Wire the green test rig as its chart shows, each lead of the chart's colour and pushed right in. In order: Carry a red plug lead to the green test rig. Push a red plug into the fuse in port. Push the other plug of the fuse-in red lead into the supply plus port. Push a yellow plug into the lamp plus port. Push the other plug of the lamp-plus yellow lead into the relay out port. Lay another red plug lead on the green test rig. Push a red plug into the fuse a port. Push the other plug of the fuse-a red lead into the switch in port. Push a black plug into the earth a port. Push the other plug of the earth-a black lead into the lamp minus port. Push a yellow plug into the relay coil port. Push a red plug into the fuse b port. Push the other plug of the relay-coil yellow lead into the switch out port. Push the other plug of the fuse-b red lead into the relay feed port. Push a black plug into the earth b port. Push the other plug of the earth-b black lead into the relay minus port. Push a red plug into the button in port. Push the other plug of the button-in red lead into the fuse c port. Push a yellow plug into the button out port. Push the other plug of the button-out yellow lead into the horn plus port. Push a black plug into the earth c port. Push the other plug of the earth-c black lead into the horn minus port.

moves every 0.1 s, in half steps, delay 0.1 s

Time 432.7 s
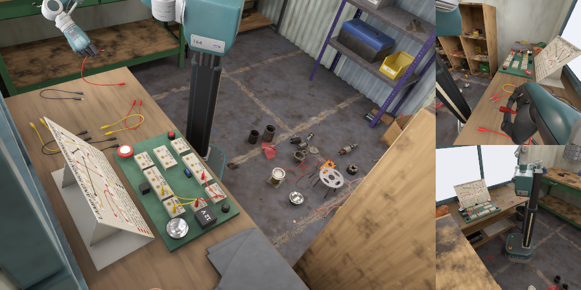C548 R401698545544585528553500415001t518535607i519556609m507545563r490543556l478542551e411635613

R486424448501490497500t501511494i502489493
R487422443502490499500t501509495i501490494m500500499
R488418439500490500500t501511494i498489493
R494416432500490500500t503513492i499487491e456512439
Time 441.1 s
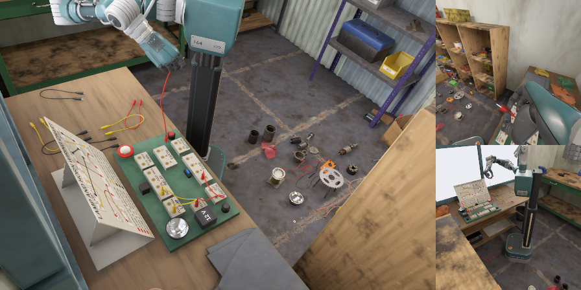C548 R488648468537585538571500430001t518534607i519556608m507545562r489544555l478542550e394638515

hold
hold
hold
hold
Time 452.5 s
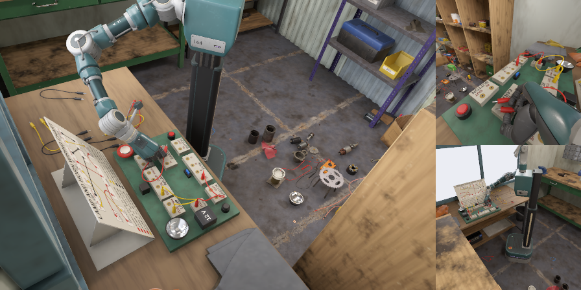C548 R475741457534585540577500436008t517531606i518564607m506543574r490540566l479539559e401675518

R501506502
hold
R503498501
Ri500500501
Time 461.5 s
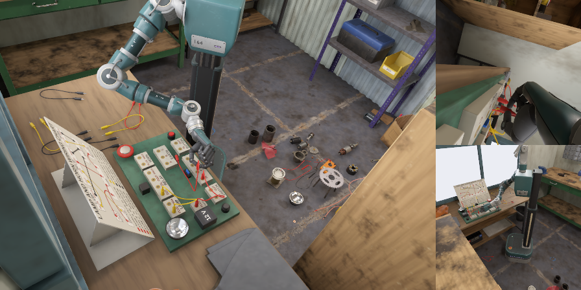C548 R513733434470540413594496466000t518536606i519556608m506545563r490543556l478542551e427695504

hold
hold
R502502499
R502504499e502496495
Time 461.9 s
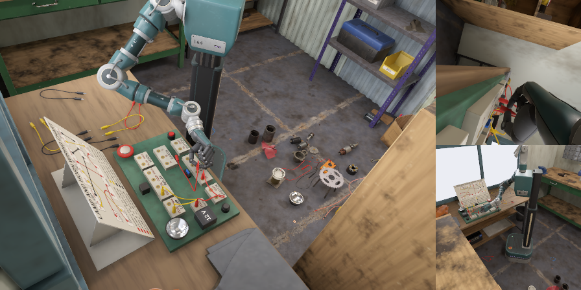C548 R513733434470540413594496466000t518536606i519556608m506545563r490543556l478542551e427695504

hold
R503500501
hold
hold
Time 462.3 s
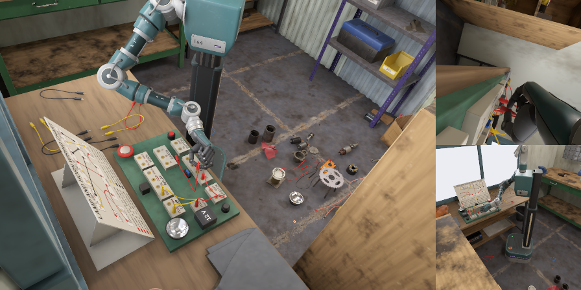C548 R513733433470540413594496466000t518536606i519556608m506545563r490543556l478542551e427695504

hold
hold
hold
R501500502
hold
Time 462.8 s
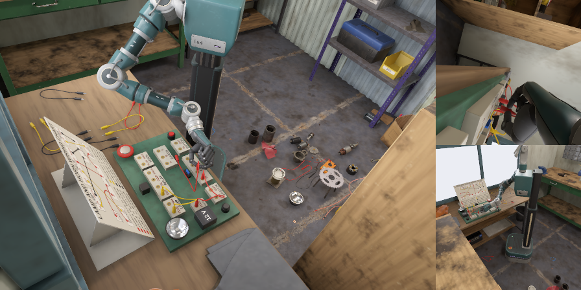C548 R513733433470540413594496466000t518536606i519556607m506545563r490543556l478542551e427695504

R499500504
hold
R501502504
R501502502
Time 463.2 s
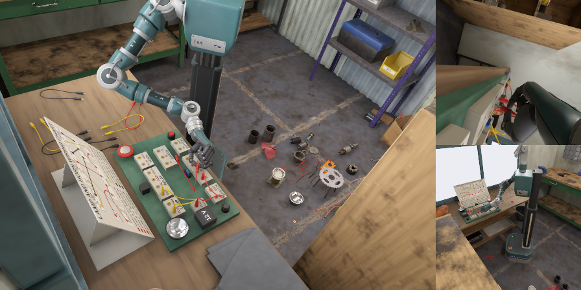C548 R512733434470540413594496466000t518536606i519556607m506545563r490543556l478542551e426695504

hold
R501502502
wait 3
R501500502
R501498502
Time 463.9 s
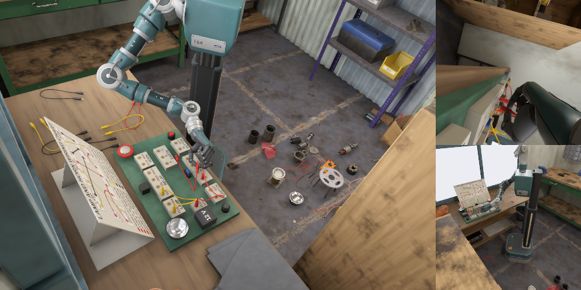C548 R512733434470540413594496466000t518536606i519556607m506545563r490543556l478542551e426695504

R503496501
R504494501
R505494502
R505498502
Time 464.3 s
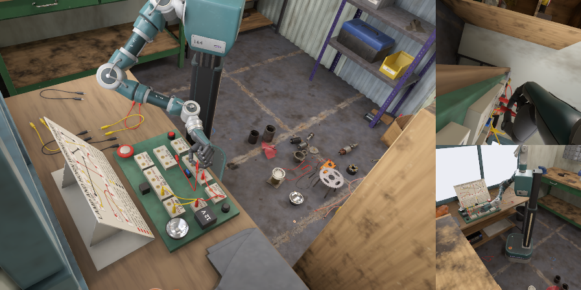C548 R512733434470540413594496465000t518536606i519556607m506545563r490543556l478542551e426695504

hold
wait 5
R502498499
R501500497
hold
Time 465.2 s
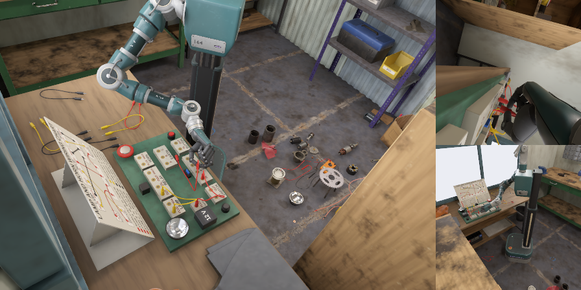C548 R513732434470540413594496466000t518536606i519556607m506545563r490543556l478542551e426695504

R502502499
R502502499t501511494i502491495
hold
R501502502
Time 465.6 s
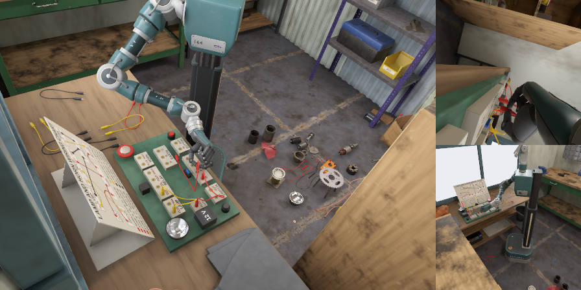C548 R512733433470540413594496466000t518536606i519556607m506545563r490543556l478542551e427695504

hold
R501504502
R503504501
R503506503
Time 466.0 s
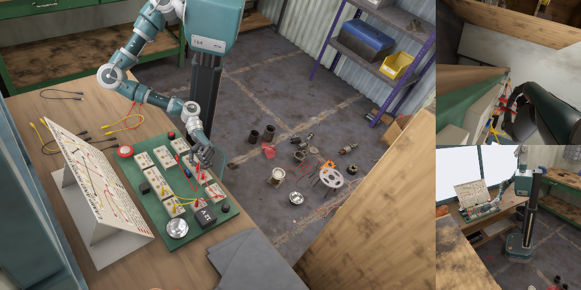C548 R512733433470540413594496466000t517536606i520556607m506545563r490543556l478542551e427695504

hold
R503500501
hold
hold
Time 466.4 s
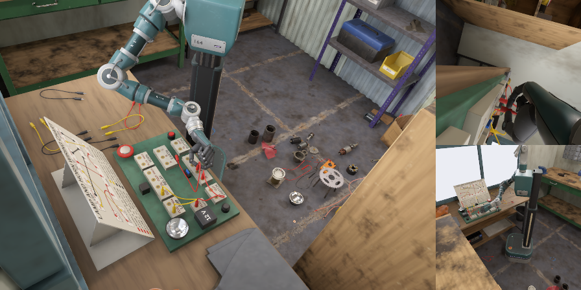C548 R513733433470540413594496466000t516536606i520556607m506545563r490543556l478542551e427695504

R501498502
hold
hold
R503500501
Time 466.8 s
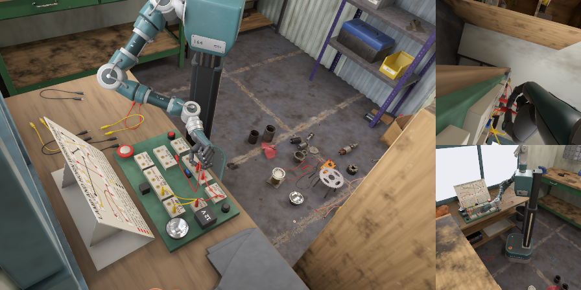C548 R512733433470540413594496465000t517536606i520556607m506545563r490543556l478542551e427695504

hold
R504500501
R506500500t503511494
R506500500
hold
R503502501
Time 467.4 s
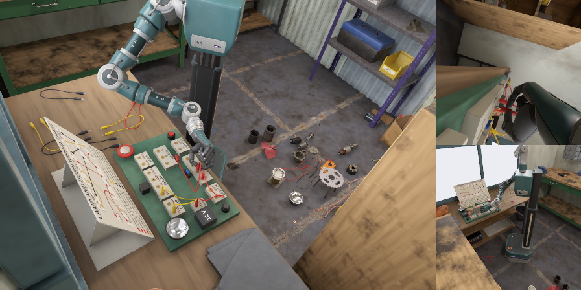C548 R513733433470540413594496466000t517536606i520556607m506545563r490543556l478542551e427695504

hold
R503504501
hold
R503504503
R503502503
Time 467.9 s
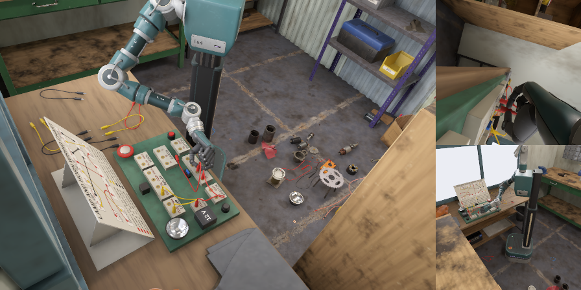C548 R513734433470540413594496465000t517536606i520556608m506545563r490543556l478542551e427695504

R503504503t504511494
hold
R501504502
hold
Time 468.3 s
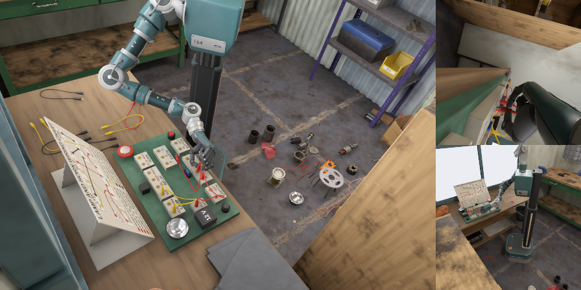C548 R513734433470540413594496466000t518536606i520556608m506545563r490543556l478542551e428696504

hold
hold
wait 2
R501504502t504513493i501489494
Rt504514492i501487493
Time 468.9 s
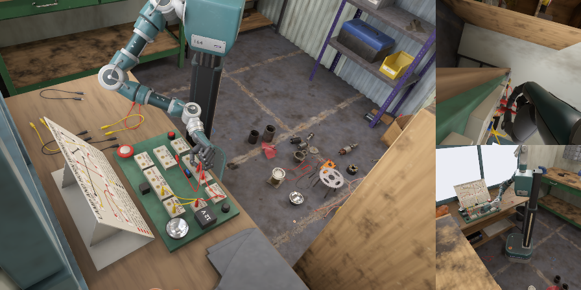C548 R513734433470540413594496466000t518537606i522556608m506545563r490543556l478542551e428696504

R501506502t504515491i500486491
Ri498485490
Ri502486491
hold
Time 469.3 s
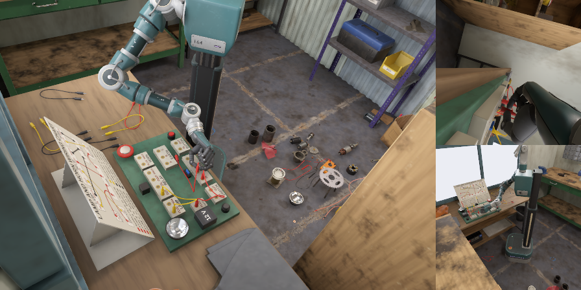C548 R513735433470540413594496466000t519536607i519556609m506545563r490543556l478542551e427696504

hold
hold
R503502501
R503504501
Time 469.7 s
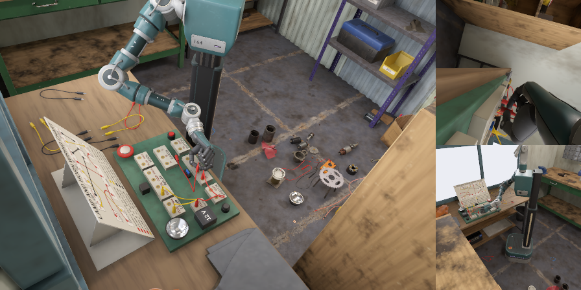C548 R513735433470540413594496466000t520536606i519556609m506545563r490543556l478542551e428696504

hold
hold
hold
Rt501514492
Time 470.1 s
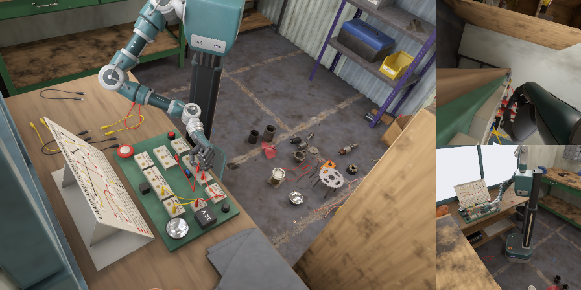C548 R513735434470540413594496466000t520537606i519556609m506545563r490543556l478542551e428696505

hold
hold
R500504500
R499506503
hold
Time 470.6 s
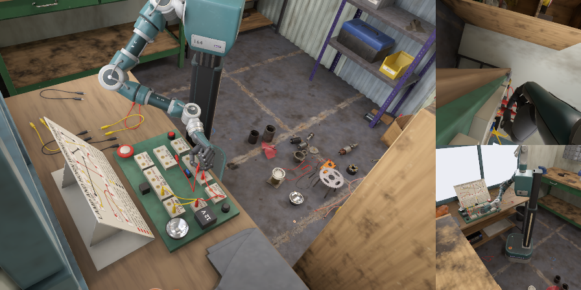C548 R513735434470540413594496466000t520537605i519556609m506545563r490543556l478542551e428696505

Rt501513493i503485490
Rt499510495i502490494
Ri502489494
hold
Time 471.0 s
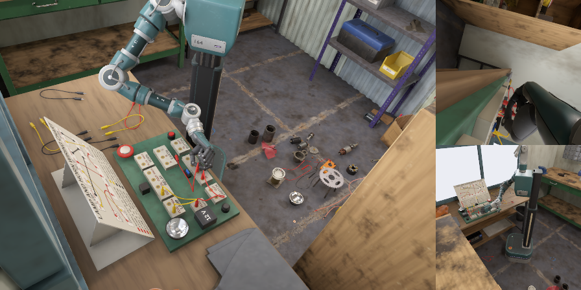C548 R513736434470540413594496466000t520542604i519552606m506545563r490543556l478542551e428697505

Rt500511494
Ri503488493
hold
Ri503488493
Rt499506496i501494495m500500502r500500502l501500501
Rt498496500i499504499m500499504r500499504l500499503
Rt498489503i499511501m500499509r500499506l501498506
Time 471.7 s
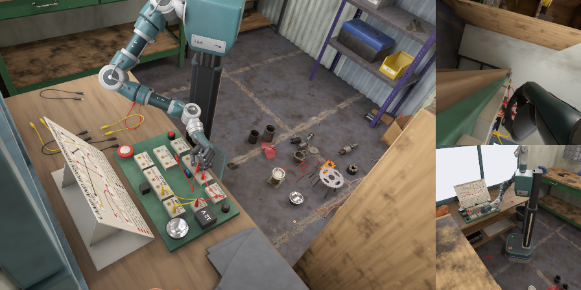C548 R513736434470540413594496466000t519541603i519552606m507545565r490542558l478541552e428697505

Rt498489503i498511502m500499505r500499504
Rt499489504
Rt499495501m500500502r500500502l500500502
Rt500499500i500501500
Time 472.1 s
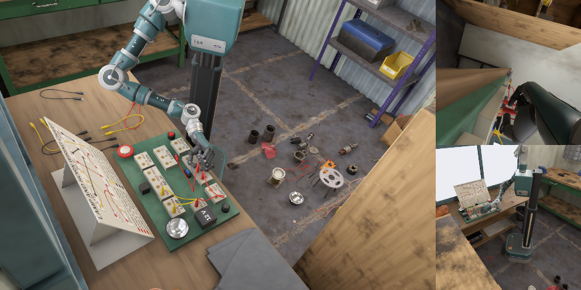C548 R513736434470540413594496466009t518529607i518563608m507544571r490541562l479540557e427696505

Rr500500502l500500502
Rm500500502r500500502
R503500501
Rr500499502
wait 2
R502496499
R503494497
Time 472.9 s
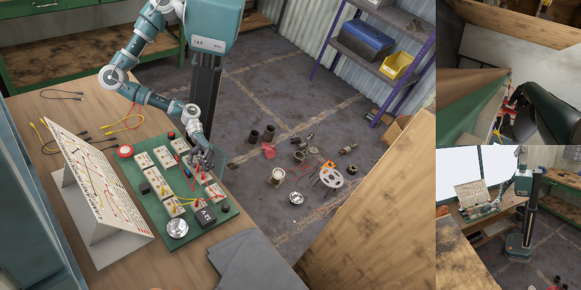C548 R513736434470540413594496466009t518530607i518564608m507544574r490540566l479540559e428696505

R503494497
R503496497
R501496497
R501494497
